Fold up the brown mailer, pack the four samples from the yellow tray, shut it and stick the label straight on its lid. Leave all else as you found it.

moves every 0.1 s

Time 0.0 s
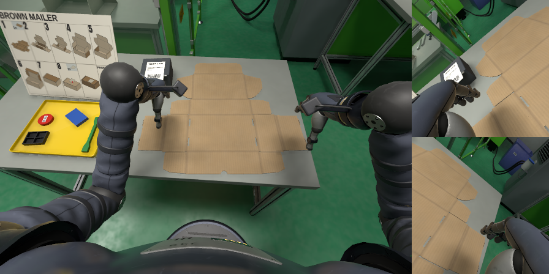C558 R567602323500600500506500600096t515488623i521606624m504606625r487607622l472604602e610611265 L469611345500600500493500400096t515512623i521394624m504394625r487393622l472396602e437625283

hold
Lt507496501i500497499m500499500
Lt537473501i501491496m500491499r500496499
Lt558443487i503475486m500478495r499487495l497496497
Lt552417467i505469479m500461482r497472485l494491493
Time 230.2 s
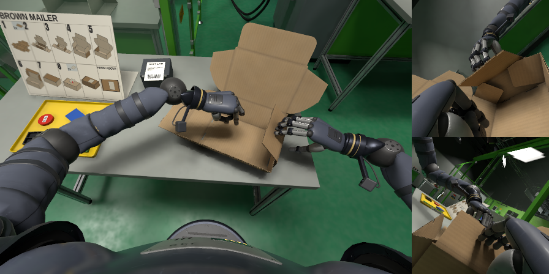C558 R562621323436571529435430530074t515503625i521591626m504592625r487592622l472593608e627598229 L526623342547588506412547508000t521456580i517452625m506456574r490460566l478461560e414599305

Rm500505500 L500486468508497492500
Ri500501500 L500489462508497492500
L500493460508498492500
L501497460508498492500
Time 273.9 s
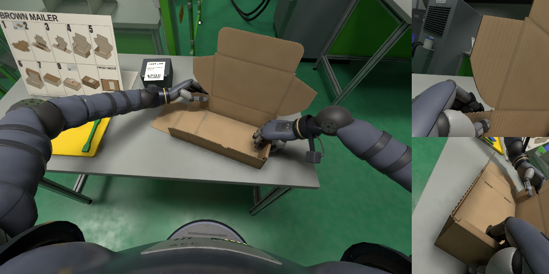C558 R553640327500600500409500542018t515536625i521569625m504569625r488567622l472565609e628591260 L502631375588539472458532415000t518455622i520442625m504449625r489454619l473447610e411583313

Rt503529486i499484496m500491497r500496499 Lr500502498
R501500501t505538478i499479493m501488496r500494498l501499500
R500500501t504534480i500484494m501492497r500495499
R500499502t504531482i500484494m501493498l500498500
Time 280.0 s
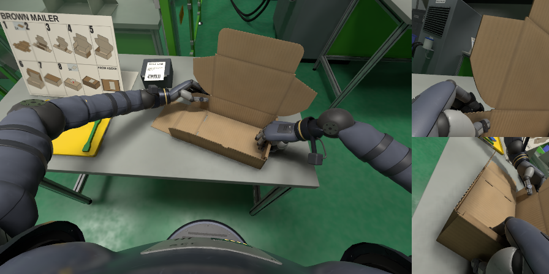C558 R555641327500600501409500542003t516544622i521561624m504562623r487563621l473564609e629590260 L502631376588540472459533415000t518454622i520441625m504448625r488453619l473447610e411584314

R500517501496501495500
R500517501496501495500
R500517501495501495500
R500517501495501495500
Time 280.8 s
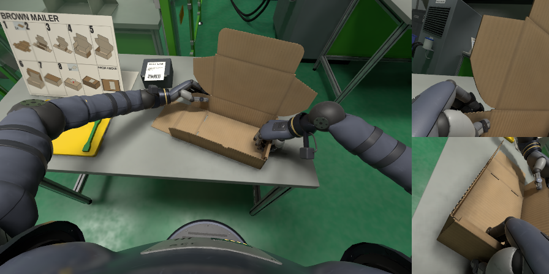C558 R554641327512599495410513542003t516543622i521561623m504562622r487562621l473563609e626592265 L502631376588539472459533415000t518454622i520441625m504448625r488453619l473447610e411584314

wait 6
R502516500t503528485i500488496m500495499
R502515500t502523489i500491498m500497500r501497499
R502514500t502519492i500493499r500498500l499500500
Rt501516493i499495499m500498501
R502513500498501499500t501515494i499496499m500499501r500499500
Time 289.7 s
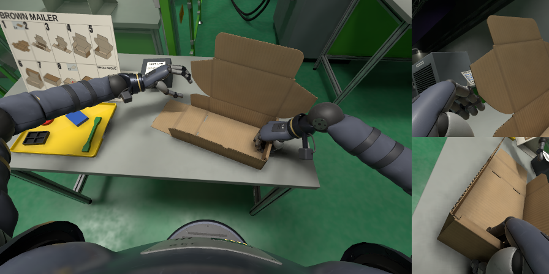C558 R554643326512599494411513543004t516543623i521561623m504562624r488562621l473562609e626592264 L483618376576565506445569454045t515483624i521424625m504423625r487423621l473420609e393576304

L496497498515502504500
L497497498515502504500
L497498498516501504500
L498497497516501504500
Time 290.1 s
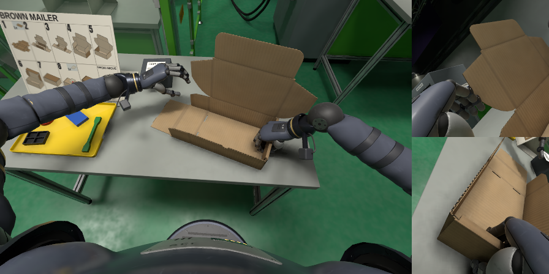C558 R554643326512599494410513543004t516543623i521561623m504562624r488562621l473562609e626592264 L481617376572566520439575473045t515483624i521424625m504423625r487423621l473420609e391576301

L498498497515501505500
L498498497515501505500
L499498497515501504500
L499499496515501504500
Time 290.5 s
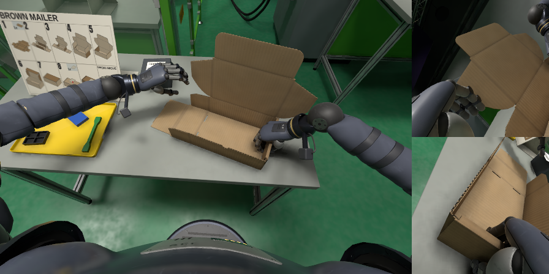C558 R554643326512599494411513543004t516543623i521561623m504562624r488562621l473562609e626592264 L480615375568565534434574491045t515483624i521424625m504423625r487423621l473420609e388578298

L499498496516502504500
L499498496516502504500
L500498496515501504500
L499498496515501505500e495499494
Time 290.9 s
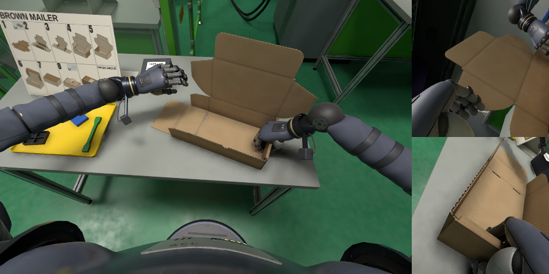C558 R554643326512599494411513543004t516543623i521561623m504562624r488562621l473562609e626592264 L479614373565559548429570510045t515483624i521424625m504423625r487423621l473420609e386579295

L499498496515501505500
L500498496515501504500
L500498495515501504500
L500497495515501504500
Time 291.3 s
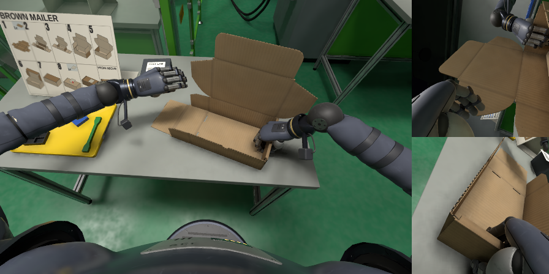C558 R554643326512599494411513543004t516543623i521561623m504562624r488562621l473562609e626592264 L478613371562551560425560527045t515483624i521424625m504423625r487423621l473420609e384580292

L502496492510502504500
L504494488503503503500
L508493478496503502500
L512493467491503501500
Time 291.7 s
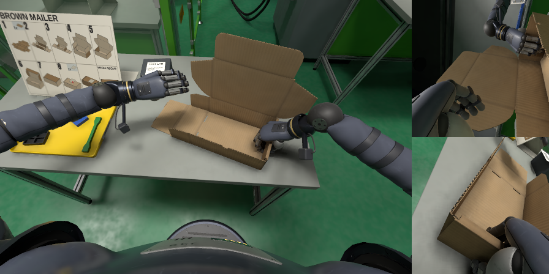C558 R554643326512599494410513543004t516543623i521561623m504562624r488562621l473562609e626592264 L481610363562552559424557531045t515483624i521424625m504423625r487423621l473420609e382578289

L514494461490503500500
L515495459490503500500
L515494459491503500500
L515494461492503500500
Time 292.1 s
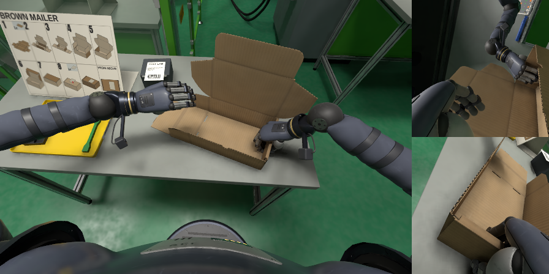C558 R554643326512599494411513543004t516543623i521561623m504562624r488562621l473562609e626592264 L487608344564559548425561526045t515483624i521424625m504423625r487423621l473420609e377573285

L513496468493502500500
L509497477495502500500
L505498488
L502500497
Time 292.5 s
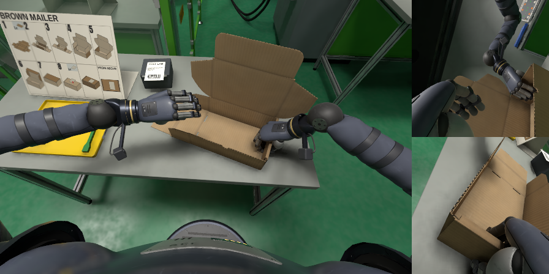C558 R554643326512599494411513543004t516543623i521561623m504562624r488562621l473562609e626592264 L490607336565562544425562524045t515483624i521424625m504423625r487423621l473420609e376572283

L501501501499500500500
hold
hold
Li500499500
Lt515492501i501488500m500496501r500499500
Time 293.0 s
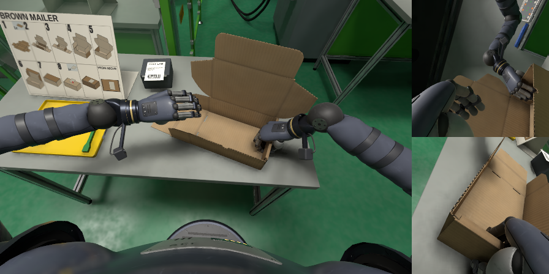C558 R554643326512599494411513543004t516543623i521561623m504562624r488562621l473562609e626592264 L491607336565562543425562523046t515483624i521423625m504423625r487423621l473420609e376572284

Lt540473494i503467496m500479503r499488501l498497500
Lt552452478i505446482m500455498r498464497l495487498
Lt539436461i505450476m500439485r496444485l491471489
Lt504434454i503469481m501450480r496451480l490466482
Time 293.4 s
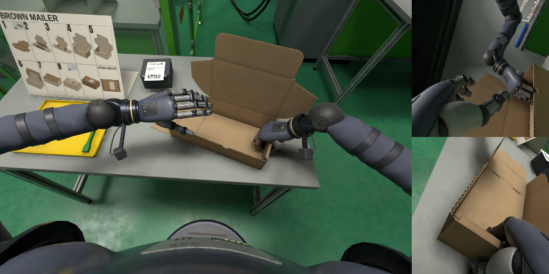C558 R554643326512599494411513543004t516543623i521561623m504562624r488562621l473562609e626592264 L491607336565562543425562523047t573430598i526367607m504369620r484377615l466400604e376572284

Lt489456467i501488490r498473484l492471480
Lt484478485i500493493m500489491r499490491l497489492
Lt494498501i497506506m500501500r500495496l499497497
Rt504530483i499485494m500493497l499499500 Lt496513510i491535523m499537517r501520512l500506505
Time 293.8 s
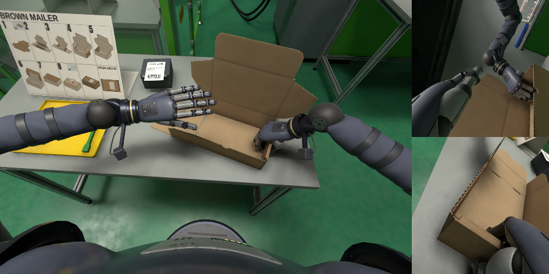C558 R554643326512599494411513543004t516543623i521561623m504562624r488562621l473562609e626592264 L491607336565562543425562523025t558398576i525362603m504354609r483359602l461382591e376572284

Lt490529514i491570529m500587505r504568515l505541514
Lt478541509i495580517m501595470r506596483l514573495
Lt468546496i499560502m502566450r506575454l515570469
Lm502523460r503535449l506541460
